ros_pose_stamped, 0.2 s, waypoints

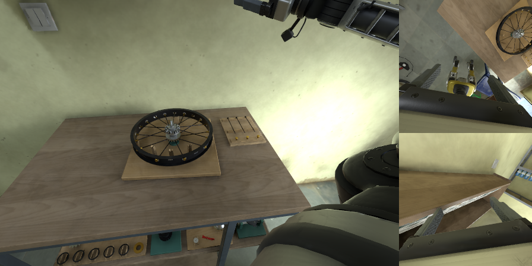R 470 -518 520, 94 28 20, -15 86 -50, 109. L 399 53 511, 0 0 -100, 0 -100 0, 110. Base. Head -39 39. Camera 104 -50 505, 60 -49 -63, -63 -77 0
right_pose: {position: {x: 0.4696, y: -0.5184, z: 0.5198}, orientation: {x: -0.252, y: 0.579, z: -0.093, w: 0.770}}
right_gripper: {position: 0.1092}
left_pose: {position: {x: 0.3985, y: 0.0535, z: 0.5105}, orientation: {x: 1.000, y: 0.001, z: 0.001, w: 0.002}}
left_gripper: {position: 0.1100}
base: {forward: 0.0000, left: 0.0000, turn_left: 0.000}
head: {pan: -0.686, tilt: 0.681}

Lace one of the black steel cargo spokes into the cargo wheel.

right_pose: {position: {x: 0.4517, y: -0.5178, z: 0.5041}, orientation: {x: -0.238, y: 0.595, z: -0.085, w: 0.763}}
right_gripper: {position: 0.1100}
left_pose: {position: {x: 0.4004, y: 0.0492, z: 0.5098}, orientation: {x: 1.000, y: 0.001, z: 0.000, w: 0.000}}
base: {forward: 0.0002, left: -0.0003, turn_left: 0.000}
head: {pan: -0.684, tilt: 0.680}
